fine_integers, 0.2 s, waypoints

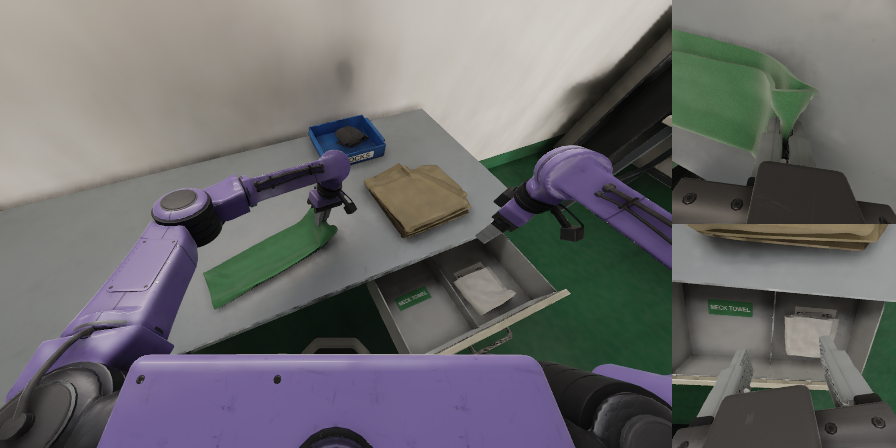R 414 -393 976, 9 0 -100, 61 -79 6, 70. L 518 50 855, -14 22 -96, 53 -80 -27, 10. Base. Head 0 57. Camera 119 0 1454, 54 0 -84, 0 -100 0
41438,-39293,97617,29386,10091,1271,6954,51825,5045,85545,-27590,-8282,1091,974,0,0,0,4,10003

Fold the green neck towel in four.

41483,-39319,97572,29384,10087,1264,6954,50914,6533,88032,-28088,-8286,965,503,-2,0,-2,7,10003
